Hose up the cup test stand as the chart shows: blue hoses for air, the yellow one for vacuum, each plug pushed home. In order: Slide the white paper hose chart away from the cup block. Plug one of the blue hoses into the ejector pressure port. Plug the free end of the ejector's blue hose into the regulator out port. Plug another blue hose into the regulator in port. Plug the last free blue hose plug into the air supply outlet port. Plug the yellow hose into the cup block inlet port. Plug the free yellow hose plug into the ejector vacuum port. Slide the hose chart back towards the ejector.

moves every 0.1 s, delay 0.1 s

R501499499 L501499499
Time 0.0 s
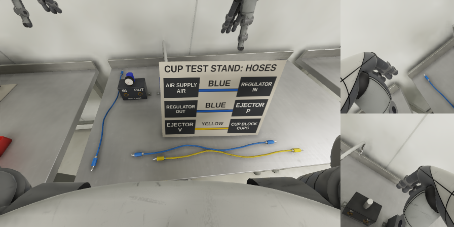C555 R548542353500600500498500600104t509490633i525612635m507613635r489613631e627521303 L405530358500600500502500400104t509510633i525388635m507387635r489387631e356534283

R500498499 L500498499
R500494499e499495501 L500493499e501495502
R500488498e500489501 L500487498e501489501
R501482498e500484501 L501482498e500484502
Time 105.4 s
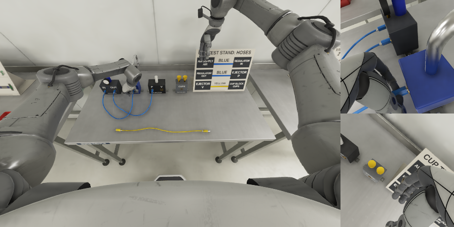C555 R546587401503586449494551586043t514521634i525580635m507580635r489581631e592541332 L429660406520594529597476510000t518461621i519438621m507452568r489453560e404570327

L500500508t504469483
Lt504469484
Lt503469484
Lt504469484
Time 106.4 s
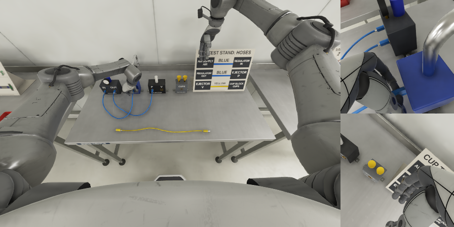C555 R546587401503586449494552585043t514521634i525580635m507580635r489581631e591542332 L429660407520593529597476510000t518461621i519438621m507452568r489453560e405570326

Lt504469483
Lt504469483
Lt504469483
Lt504469483
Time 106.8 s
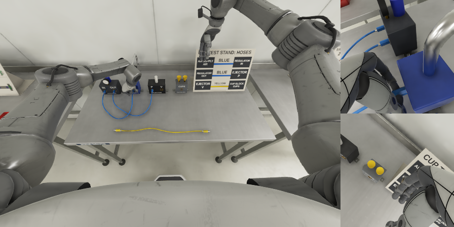C556 R546587400503586448494552585043t514521634i525580635m507580635r489581631e592541331 L429659406520593529597476510000t518461621i519438621m507452568r489453560e404570325

Lt504469483
Lt503476489i505522487
L500499498t501491497i502508497
Lt500501500i500501500
Li500500499
Lt500500499i499500499
Lt500500499i500500499
Lt500502500i500498500
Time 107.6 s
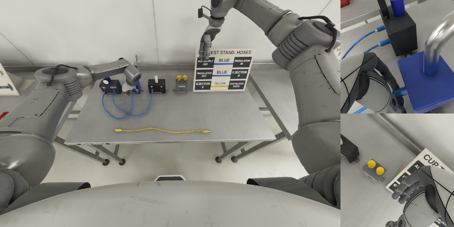C556 R546587400503586448494552585043t514521634i525580635m507580635r489581631e592541331 L429659406521594529597476510003t517463621i519436622m507452568r489453560e404570325

Lt499507500i499493501m500501504r500501503
Lt499508500i499491501m500501506r500503506
Lt499505500i499494501m500500506r500503507
R502499497 L500497498t500502501m500500507r500502507
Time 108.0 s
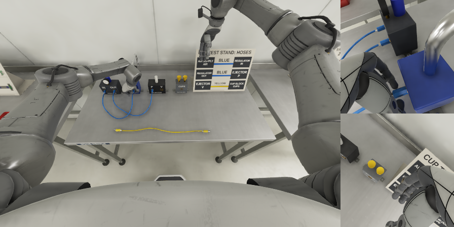C556 R546587400503586448494552585043t514521634i525580635m507580635r489581631e592541331 L429659406520594529597476510014t516470621i518428623m507453573r489455565e404570325

R512499490500501500500 L498489495i500500501m500500506
R524499481500503500500 L497481491r500500503
R535499472500504500500 L497476488m500500502
R543499466500504500500 L498473486
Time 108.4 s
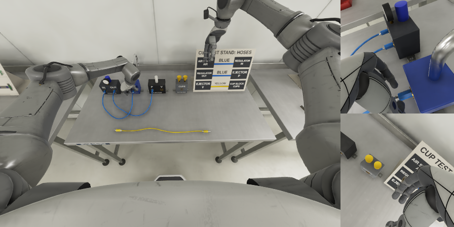C556 R553588395502586449497551586043t514521634i525580635m507580635r489581631e599542328 L428654403520593529597476510015t516471622i518427624m507453579r489457571e401567324

R546498465500504501500 L502465481500501500500
R547499465499505501500 L508461475500503500500
R546499465499505500500 L523471471500509501500
R546499465499505500500 L539485469500516501500
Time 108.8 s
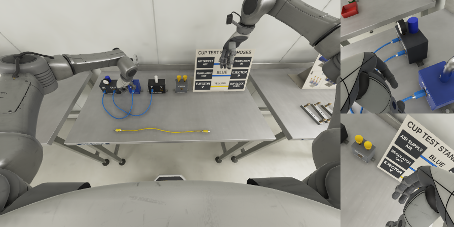C556 R573588380498586449503551586043t514521634i525580635m507580635r489581631e620542315 L430640395521593530597476506015t516471622i518427624m507453580r489457571e392557322

R547499465499505500500 L548496470500520501500
R547499465499505500500 L551501470501521502500
R546499465499505500500 L551503470502521502500
R546499465499504500500 L550503470502521501500
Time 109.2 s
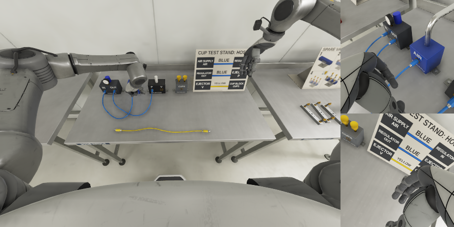C556 R593588365494586450509551586043t514521634i525580635m507580635r489581631e636540297 L451638382526593524595479476015t516471622i518427624m507453580r489457571e393554323

R546499465499504500500 L550503470501521501500
R545498465499505500500 L550504470501521501500
R544498466499505500500 L549504471502521500500
R541499468499504500500 L549505471503521500500
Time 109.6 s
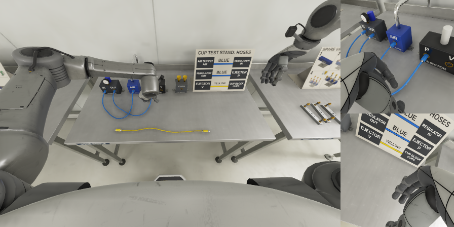C555 R613587351491586450515551585043t514521634i525580635m507580635r489581631e646535276 L474640369531593518583482447015t516471622i518427624m507453580r489457571e401555328

R533499474500504500500 L549506471503521500500
R523499481500503500500 L549506471502521500500
R511499490 L549507472502521499500
R502498497 L549508472502521499500
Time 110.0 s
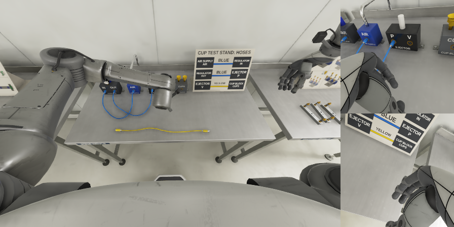C555 R626588341488586450519551584043t514521634i525580635m507580635r489581631e649529262 L496643356535593510562485423015t516471622i518427624m507453580r489457571e414558332

R499499499 L549509471502521499500
L549508471503521499500
L549508471503520498500
L549509471502520498500
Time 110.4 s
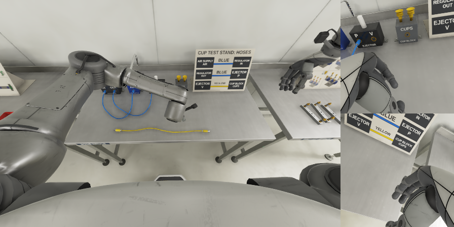C555 R626588341488586450519552584043t514521634i525580635m507580635r489581631e649528261 L519647344538593502534488407015t516471622i518427624m507453580r489457571e429562334

L548509472502520498500
L545508474502520498500
L536506479502516498500
L525504485501511499500
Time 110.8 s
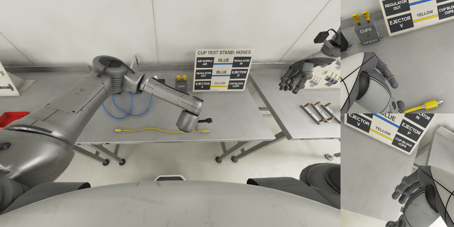C555 R626588341488586450519552584043t514521634i525580635m507580635r489581631e648528261 L540651332539592493504491401015t516471622i518427624m507453580r489457571e445566334

L512502491500506499500
L503500497
hold
hold
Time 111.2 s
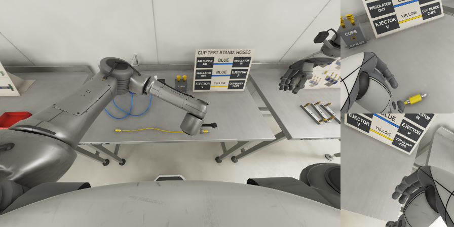C555 R626588341488586450519552584043t514521634i525580635m507580635r489581631e648529261 L545652329539592491497491400015t516471622i518427624m507453580r489457571e450567334

hold
L499499499
L498499499
R498498498 L497499499
hold
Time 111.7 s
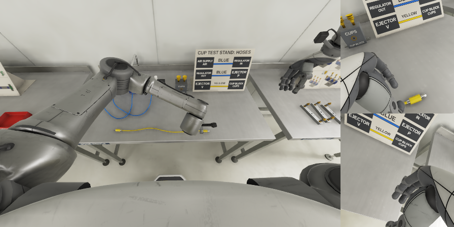C555 R626588341488586450519552584043t514521634i525580635m507580635r489581631e648528261 L545652329539592490497491400015t516471622i518427624m507453580r489457571e450567334

hold
hold
L508513500501500501500
L516526500501499502500
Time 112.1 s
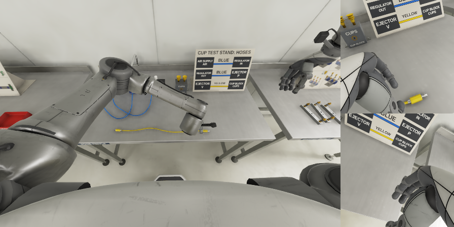C555 R626587341488586450519552584043t514521634i525580635m507580635r489581631e649528261 L544652329539592490497491400015t516471622i518427624m507453580r489457571e450567334

L517528499500499502500
L513525500500500502500
L507521499
L502515499
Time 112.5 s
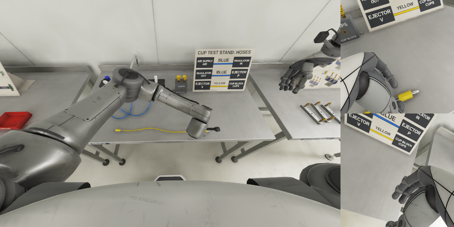C555 R626588341488586450519552584043t514521634i525580635m507580635r489581631e648528261 L551664329536593491498491400015t516471622i518427624m507453580r489457571e458575330

L499508499
hold
hold
Li499498502
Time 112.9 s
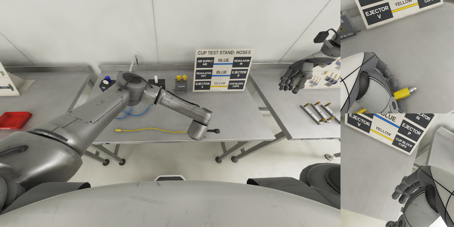C555 R626587341488586450519552584043t514521634i525580635m507580635r489581631e649528261 L552668330536593491497492400014t516471622i518428622m507453580r489457571e460578329

Lt500498500i499499502
Lt501495500i500503502
hold
Lt501495500i500503501
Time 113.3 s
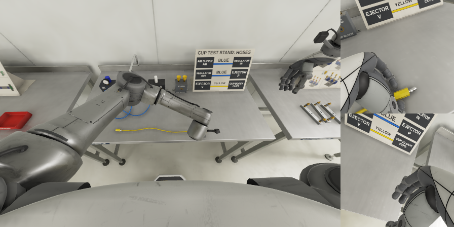C555 R626587341488586450519552584043t514521634i525580635m507580635r489581631e649528261 L552668330536593492498492400012t516469622i518430622m507453580r489457571e460577329

R499499499 Lt501495500i500503501
Lt501495500
Lt501495500i500502501
Lt500495499i500503500
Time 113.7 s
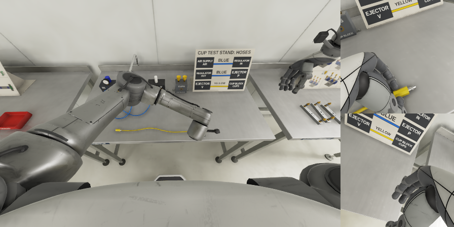C555 R626587341488586450519552584043t514521634i525580635m507580635r489581631e649529261 L552668330536593491498492400003t517463622i519435622m507453580r489457571e460578329

Lt502483493i503516493m500500498r500500498
Lt503472485i505526484m500500496r500500497
L499499498t504468482i506528480r500500497
L496488499t504468483i505528481m500500497r500500497
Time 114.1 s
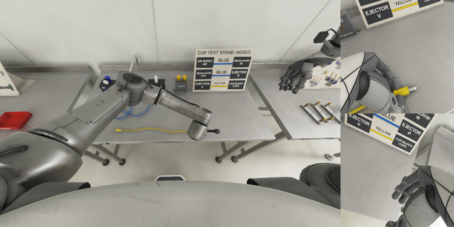C555 R626587341488586450519552584043t514521634i525580635m507580635r489581631e649529261 L552668330536593491498491400000t518460621i521437622m507453578r489456569e460578329

L493476500500499500500t503470485i505527483m500500497r500500497
L491471501500498500500t503475489i505523487m500500497r500500497
L490472504499496500500t502480492i504519490m500500497r500499497
L488477512497490500500t502476489i504522487m500500497r500499497
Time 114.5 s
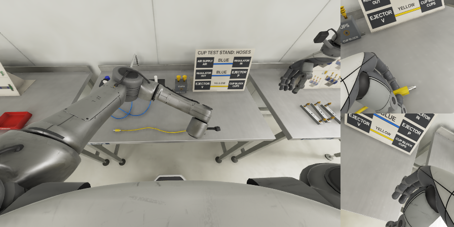C555 R626587341488586450519552584043t514521634i525580635m507580635r489581631e648528261 L549660330536593492499491400000t518460621i519437622m507453573r489456565e457572331

L486481521495483500500t503473487i506525484m500500497r500499497
L485483526495478499500t503470484i506528481m500500497r500499497
L484484529494475498500t504469483i507529480m500499497
L484485530494475498500t504469483i507529480r500499499
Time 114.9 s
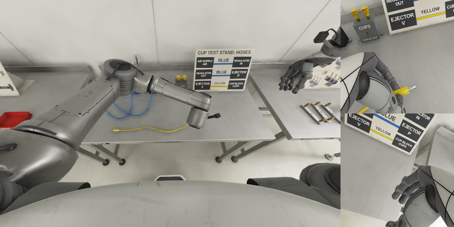C555 R626587341488586450519552584043t514521634i525580635m507580635r489581631e648528261 L544651338539592495522485404000t518460621i519437622m507453570r489455561e452568333

L484486530495475498500t503469484r500499499
L484489529495475497500t504469484
L484492530495475496500t503469484
L484495530496475496500t503469484
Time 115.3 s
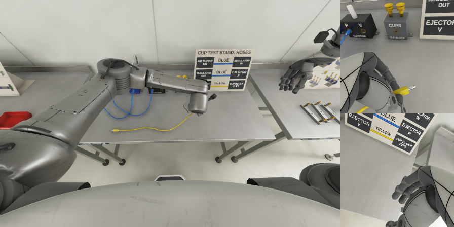C555 R626587341488586450519552584043t514521634i525580635m507580635r489581631e649528261 L537646352543590502556476421000t518459621i519437622m507452568r489454560e449568333

L484498529496475496500t503469483
L484501529497475495500t503469483i507529479
L484503529497475494500t503469483
L484506529498475494500t503469484
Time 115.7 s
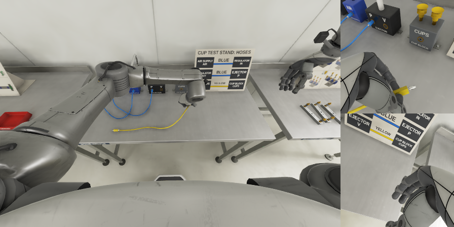C555 R626587341488586450519552584043t514521634i525580635m507580635r489581631e649528261 L531645366546588514580466450000t518459621i519437622m507452568r489454560e447570333

L484509529499475494500t503469484
L485510530499475494500t503469484
L486511530499476494500t503469484
L489514531500482496500t503469484
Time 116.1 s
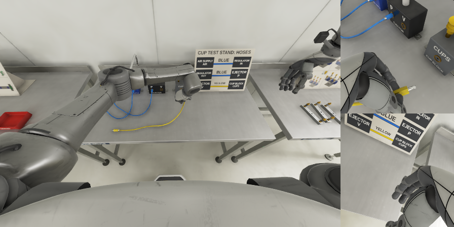C555 R626587341488586450519552584043t514521634i525580635m507580635r489581631e649528261 L524649381546584528589457484000t518459621i519437622m507452568r489454560e448575332

L492516530501488497500t503469483
L495516526501494498500t503469483
L497514521t503469484
L498508511502500500500t503470484
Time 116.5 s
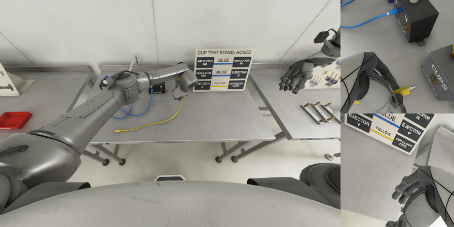C555 R626587341488586450519552584043t514521634i525580635m507580635r489581631e649528260 L521656394543583537588453503000t518459621i519437622m507452568r489454560e455578329

L499501502t503470484
Lt502471486i506528481
Lt501476489i505524485m500499499r500499499
Lt500481492i504519489m500499498
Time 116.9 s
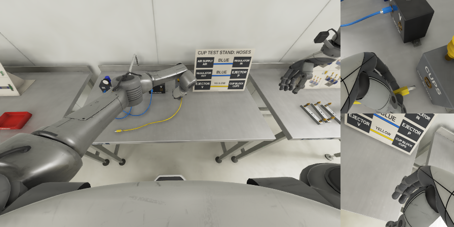C555 R626587341488586450519552584043t514521634i525580635m507580635r489581631e649528260 L521658398543582538588453502000t518459621i519437622m507452568r489454560e458579329

Lt500487495i503515492
L499499498t500487495i503514493
L499499496t500486495m500500501r500500501 B502500500
L499498493t500486495 B505500500
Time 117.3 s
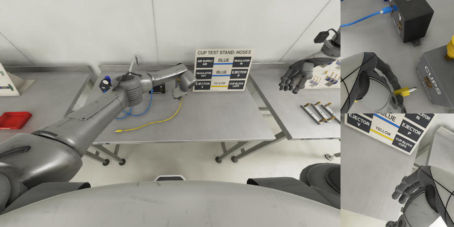C555 R626587341488586450519552584043t514521634i525580635m507580635r489581631e649528260 L521658398543582538588453502001t518461622i522437622m507451566r489453559e458579329

L499499491t500486495 B508500500
L499500490t500486494 B510500500
L499499488t500486494m500501501 B512500500
L499499485t500486494 B513500500
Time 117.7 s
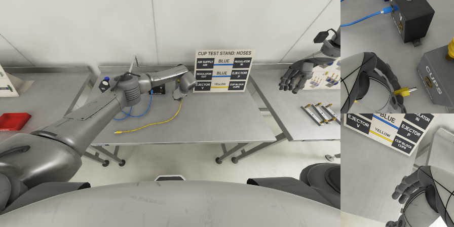C555 R626587341488586450519552584043t514521634i525580635m507580635r489581631e649529261 L521658395543582538588453502001t518461622i521437622m507451567r489453560e455580329

L499499484t501484494i501516492 B514500500
L499498484t501481492i501519489 B515500500
L500499484t502477490i501521487e497505498 B515500500
L499500486t501482492i498517490m500499499e498506498 B514500500
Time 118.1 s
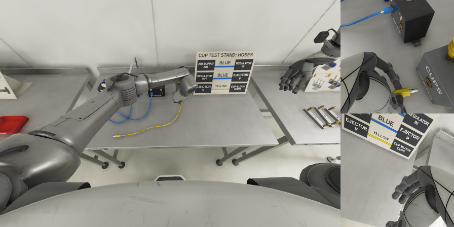C555 R626587341488586450519552584043t514521634i525580635m507580635r489581631e649528261 L521658388543582538588453502000t518460622i524437622m507452568r489453560e451580330

L499499487t501486495i500513493 B513500500
L499498487t501486495 B512500500
L500498488t501486495 B510500500
L500499491t502485494m500501501 B508500500
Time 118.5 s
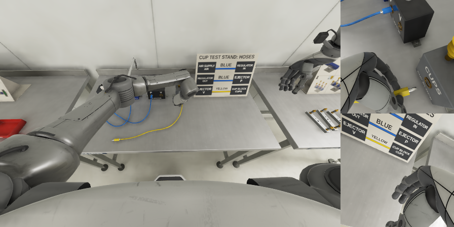C556 R626588341488586450519552584043t514521634i525580635m507580635r489581631e649528260 L521659382543582538588453502001t518461622i519437622m507451567r489453560e448582329

L499499494t502485494 B505500500
Lt502485494
Lt502485494
Lt501485494
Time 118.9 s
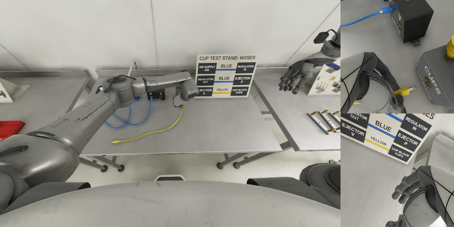C556 R626588340488586450519552583043t514521634i525580635m507580635r489581631e649528260 L521659380543582538588453502000t518461622i519437622m507452568r489453560e448582329

Lt501485494
Lt501485494
Lt501485494i503514493
Lt501485494
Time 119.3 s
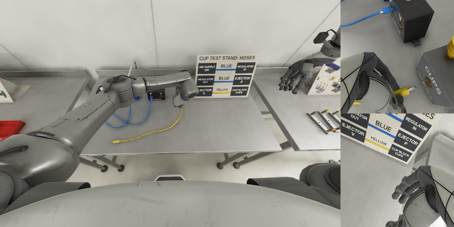C555 R626588341488586450519552584043t514521634i525580635m507580635r489581631e649528261 L521659380543582538588453502000t518461622i519437622m507452568r489453560e448582329

Lt501485494
Lt501486494
Lt501486494
Lt501486494
